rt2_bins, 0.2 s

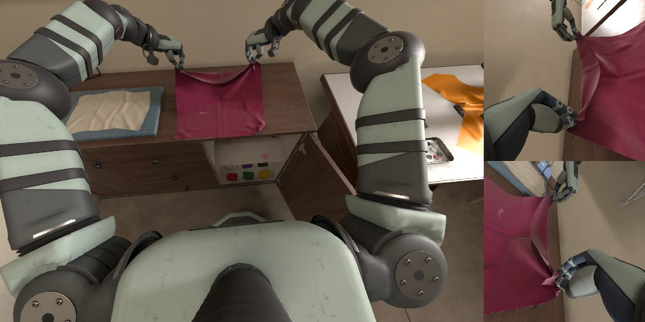R 700 -104 943, 14 0 -99, 61 79 8, 0, tips 13 38 101, 19 47 104, 4 46 103, -9 36 47. L 699 167 941, 14 0 -99, -64 77 -9, 0, tips 13 -33 106, 22 -41 105, 7 -41 106, -8 -36 47. Camera 116 -5 1328, 42 -4 -91, -9 -100 0

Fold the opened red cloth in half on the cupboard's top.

0 133 128 124 128 125 129 255 128 128 128 128 128 128 128 128 128 128 128 128 128 128 123 131 130 130 255 128 128 128 128 128 128 128 128 128 128 128 128
